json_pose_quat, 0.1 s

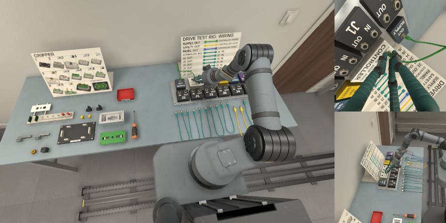R 645 -132 102, 56 29 -77, -9 95 29, 16. Base. Head -8 62. Camera 2 159 905, 47 -7 -88, -14 -99 0
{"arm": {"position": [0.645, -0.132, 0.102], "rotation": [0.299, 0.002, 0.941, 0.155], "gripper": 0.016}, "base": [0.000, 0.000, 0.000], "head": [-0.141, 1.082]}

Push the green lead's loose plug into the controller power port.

{"arm": {"position": [0.676, -0.136, 0.093], "rotation": [0.370, 0.030, 0.909, 0.191], "gripper": 0.000}, "head": [-0.143, 1.082]}
